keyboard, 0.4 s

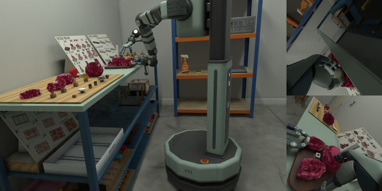R -144 162 1734, -9 99 -6, -78 -11 -62, 81, tips 13 -11 103, 18 89 104, 4 90 105, -11 90 102. L -97 209 1619, -97 0 23, -23 0 -97, 26, tips 13 -20 105, 20 -58 105, 5 -58 105, -8 -34 49. Base. Camera 1026, -2 28 96, 100 7 0

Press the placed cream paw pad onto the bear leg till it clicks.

R> x8 middle 0 -1 0 L> d2 r1 s1 x15 ring 0 -1 -1
